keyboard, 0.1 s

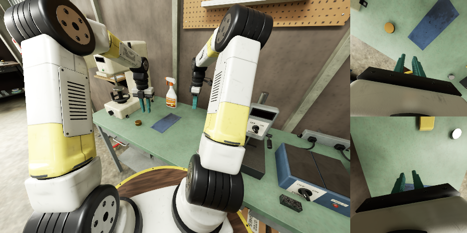R 133 400 696, 0 100 0, -31 0 -95, 24. L -176 387 620, 0 100 0, 99 0 -14, 24. Camera 569, 0 57 82, 100 0 0

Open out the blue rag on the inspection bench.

R> a8 f5 w7 q6 L> d8 f6 w1 e3
